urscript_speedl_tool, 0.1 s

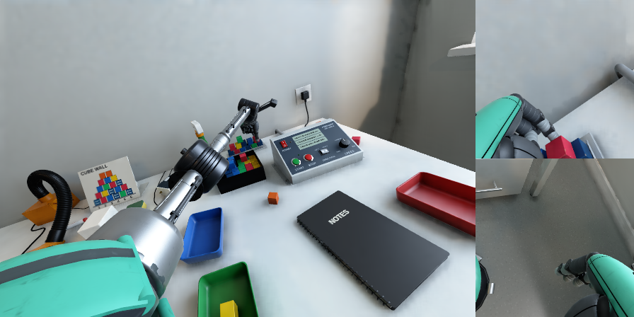R 240 605 -337, -24 94 -23, 67 33 66, 96, tips 15 -12 123, 21 106 124, 4 106 125, -13 107 122, -28 104 102. L -1 321 746, 1 99 14, 18 13 -97, 12, tips 15 -28 124, 15 -66 125, 7 -45 63, -11 -42 56, -22 -41 51. Base. Head 48 15. Camera 1121, -14 48 87, 96 27 0

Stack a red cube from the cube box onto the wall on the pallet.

speedl(in_tool([0.000, 0.000, 0.000, 0.00, 0.00, 0.00]), a=5) # right
rq_move(0) # right
set_thumb([0.000, 0.000, 0.000]) # right
set_index([0.000, 0.000, 0.000]) # right
set_middle([0.000, 0.000, 0.000]) # right
set_ring([0.000, 0.000, 0.000]) # right
set_little([0.000, 0.000, 0.000]) # right
speedl(in_tool([0.000, 0.000, 0.000, 0.00, 0.00, 0.00]), a=5) # left
rq_move(218) # left
set_thumb([-0.002, 0.019, 0.000]) # left
set_index([-0.001, -0.021, 0.001]) # left
set_middle([0.000, 0.000, 0.000]) # left
set_ring([0.000, 0.000, 0.000]) # left
set_little([0.000, 0.000, 0.000]) # left
set_base([0.000, 0.000, 0.00])
set_head([0.00, 0.00])
